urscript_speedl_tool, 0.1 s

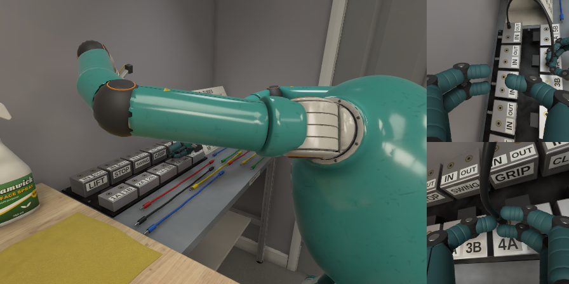R -146 346 834, -72 64 25, 52 27 81, 1, tips 0 -10 130, 12 11 131, -12 6 130. L -276 165 808, 12 70 71, 87 27 -41, 16, tips 0 17 130, 12 -16 131, -12 -16 131. Base. Camera 1262, 1 33 94, 100 -3 0

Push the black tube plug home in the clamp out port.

speedl(in_tool([-0.016, 0.005, 0.017, 0.00, 0.00, 0.00]), a=5) # right
rq_move(255) # right
set_thumb([0.000, 0.000, 0.000]) # right
set_index([0.000, 0.000, 0.000]) # right
set_middle([0.000, 0.000, 0.000]) # right
speedl(in_tool([0.000, 0.000, 0.000, 0.00, 0.00, 0.00]), a=5) # left
rq_move(223) # left
set_thumb([0.000, 0.000, 0.000]) # left
set_index([0.000, 0.000, 0.000]) # left
set_middle([0.000, 0.000, 0.000]) # left
set_base([0.000, 0.000, 0.00])
